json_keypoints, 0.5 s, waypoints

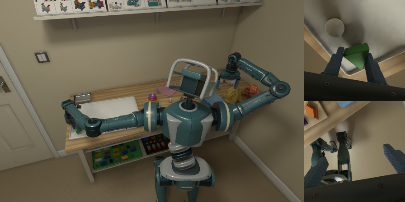R 285 -303 289, 0 0 -100, 0 -100 0, 110. L 129 736 47, 0 0 -100, -48 -88 0, 41. Base. Camera -729 186 909, 81 2 -59, 1 -100 -1
{"right": {"points": [285.2, -303.4, 409.0, 285.4, -238.5, 289.0, 285.2, -368.5, 289.1]}, "left": {"points": [129.8, 736.3, 167.4, 114.8, 709.5, 47.5, 144.2, 762.9, 47.3]}, "base": [0.0, 0.0, 0.000]}

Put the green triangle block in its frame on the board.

{"left": {"points": [150.5, 696.6, 217.4, 136.3, 671.4, 97.5, 163.7, 721.5, 97.3]}, "base": [-0.1, 0.1, 0.001]}
